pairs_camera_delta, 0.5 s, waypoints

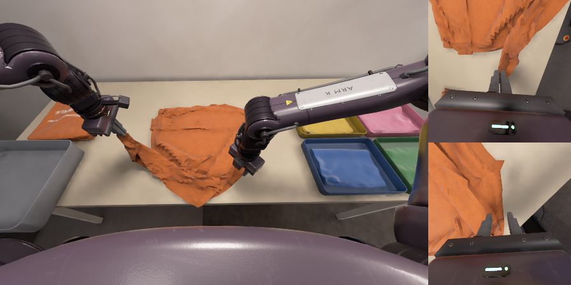R 102 99 577, -1 54 84, 66 64 -41, 34. L -314 -36 518, 1 42 91, 0 91 -42, 3. Base. Head 0 55. Camera 614, -1 -57 -82

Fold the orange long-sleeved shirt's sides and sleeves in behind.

R: position x=-1 y=+16 z=+24 rotation rx=+0.0 ry=+0.0 rz=+0.1 grip=-2 | L: position x=-1 y=+0 z=+1 grip=+3 | base forward=+0 left=+0 turn_left=+0.0
